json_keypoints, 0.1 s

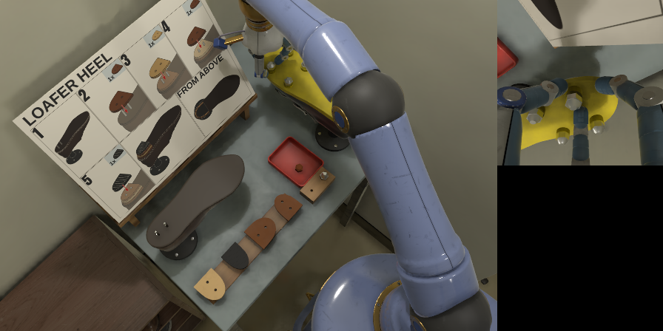R 628 -225 154, -1 -7 -100, 47 -88 6, 34, tips 0 -24 147, 23 14 147, -21 13 147. Base. Camera 206 227 1008, 30 -26 -92, -74 -68 -5
{"arm": {"points": [629.5, -215.9, 273.6, 615.4, -200.9, 152.3, 640.9, -248.9, 155.6], "thumb": [0.0, -24.0, 146.6], "index": [23.3, 13.6, 146.7], "middle": [-20.9, 13.2, 147.2]}, "base": [0.0, 0.0, 0.000]}

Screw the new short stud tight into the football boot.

{"arm": {"points": [627.1, -218.4, 273.5, 613.5, -201.9, 152.5, 638.1, -248.4, 154.8], "thumb": [0.0, -24.2, 146.6], "index": [21.5, 12.3, 146.7], "middle": [-20.9, 12.6, 146.7]}, "base": [0.1, -0.2, 0.000]}
